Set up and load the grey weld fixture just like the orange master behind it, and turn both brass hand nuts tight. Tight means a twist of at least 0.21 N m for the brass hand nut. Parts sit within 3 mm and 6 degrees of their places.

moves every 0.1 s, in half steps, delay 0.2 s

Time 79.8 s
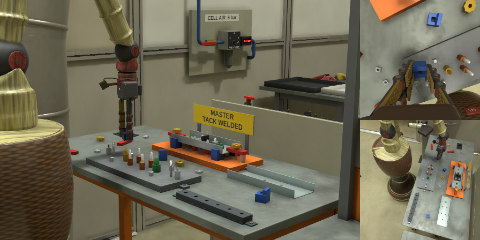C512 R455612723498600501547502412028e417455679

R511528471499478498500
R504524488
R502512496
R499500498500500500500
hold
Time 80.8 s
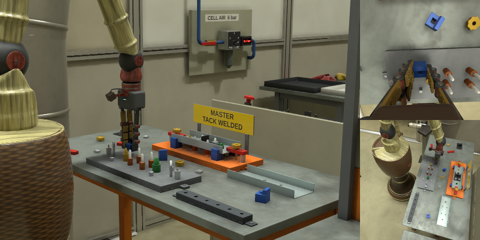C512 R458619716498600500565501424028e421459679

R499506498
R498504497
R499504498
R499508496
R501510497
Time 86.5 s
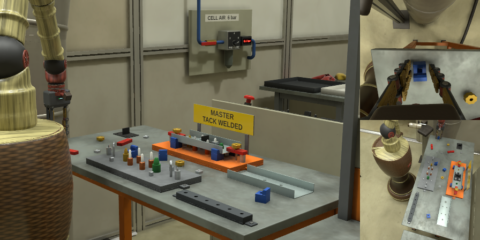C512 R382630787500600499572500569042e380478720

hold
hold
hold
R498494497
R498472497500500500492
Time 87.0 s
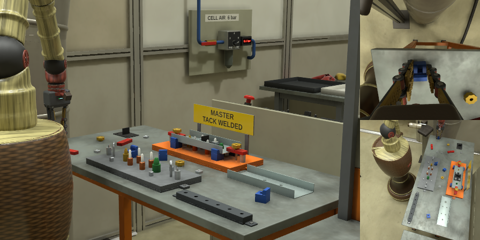C512 R382630787500600499572500569028e380478720

R499448498
R499434498
R499438496
R499454498
R500470500
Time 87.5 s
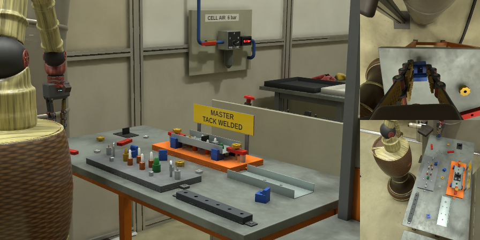C512 R382619786500600500572500569028e380471715

hold
hold
hold
hold
R523488463500504500500
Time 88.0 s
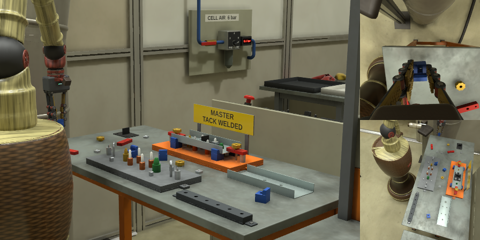C512 R382616787500600499572500569028e380470714

R550482428500514500500
R568478401501532502500
R574478395500550500500
R574484392499562498500
R574488395499570498500
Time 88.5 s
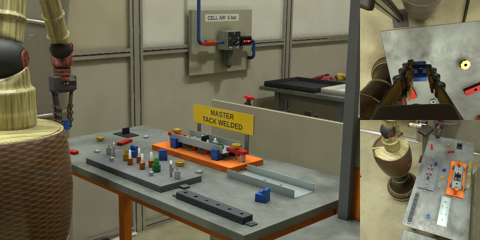C512 R394613769499600500585500552028e387461702

R574492395497574499500
R575492396497574499500
R575492394499574498500
R575492394499574498500
R574496392498574497500
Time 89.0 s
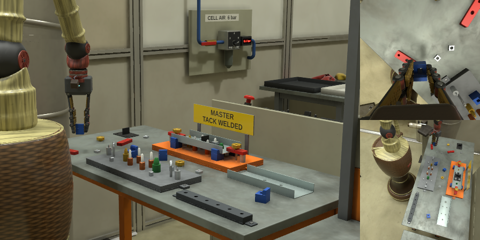C512 R414611742499600501600501491028e396454687

R575498394498574497500
R574500395498570497500
R572502396497564499500
R566508405497548499500
R556514419498530497500
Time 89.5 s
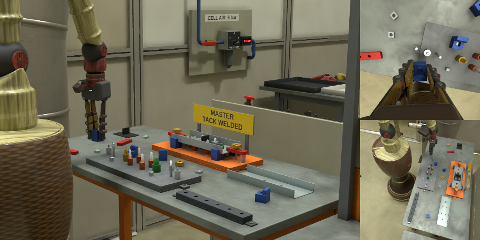C512 R433612715500600501575501434028e404450673

R540522444498516497500
R521528467
R510524486
R502512496
hold
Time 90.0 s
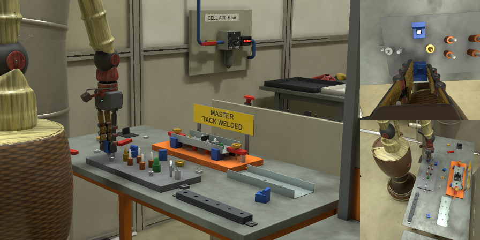C512 R442618702500600500564500423028e411453671

hold
hold
R501498497
hold
R501504497
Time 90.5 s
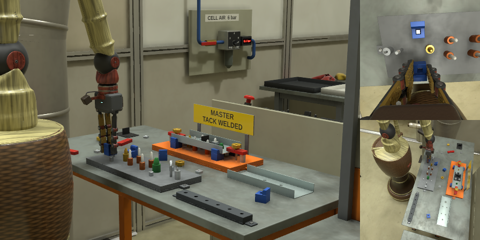C512 R442619702501600500564500423028e412453672

R501508497499498503500
R501510497
R502506499
R499504498
R498504497
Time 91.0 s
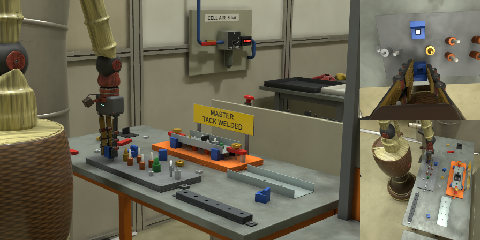C512 R443621702499600500565500424028e414455673

R498510497
R499512498
R501510497
R501506497
hold
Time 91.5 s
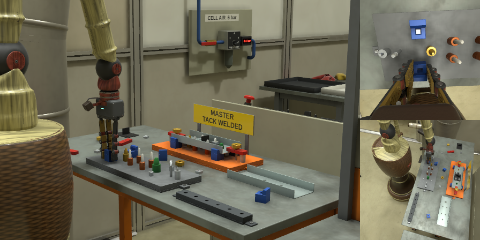C512 R442625702499600500565500424028e416457675

hold
R499500498500500500515
R499500498500500500514
hold
hold
hold
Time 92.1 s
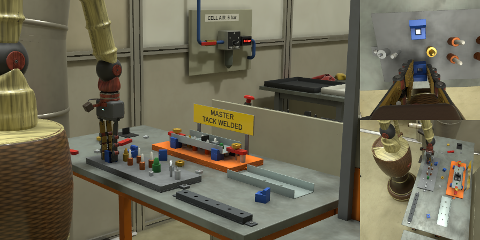C512 R442625702499600500565500424028e416458676

hold
hold
hold
R501472497
R501428497
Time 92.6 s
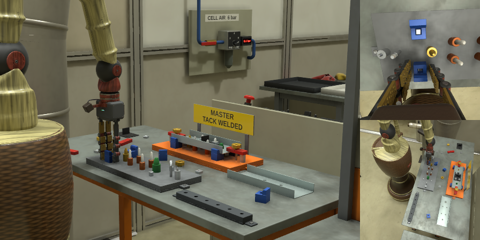C512 R442625703499600500565500424042e416458676

R513398505500494500500
R537400519500486500500
R569432538500464500500
R597476555498434501500
R612510562498414501500
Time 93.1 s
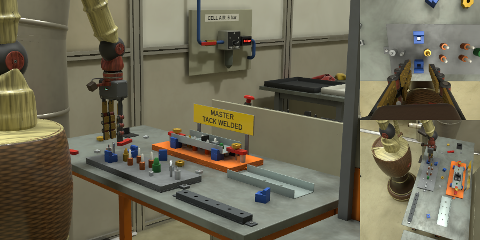C512 R449605706500600500574500433042e409448667

R616522564500408500500
R604524558502414499500
R592528551502426499500
R572534538501446497500
R547540524502472496500
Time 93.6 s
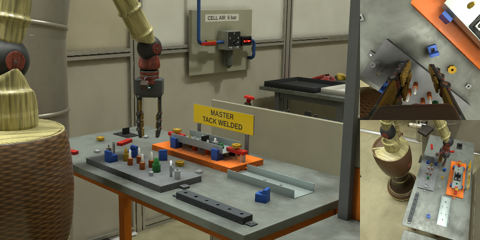C512 R477611723498600499600502501042e428460679

R521534510
R506520501
R499506498
hold
R499498498500500500500
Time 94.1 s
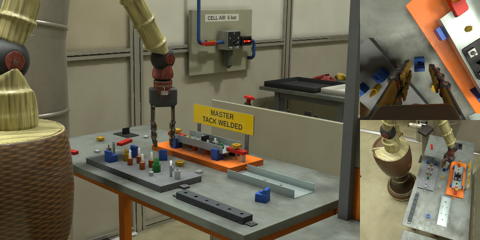C512 R484619726499600499599501513042e434466683

hold
hold
R498520497
R497540495
R497546495
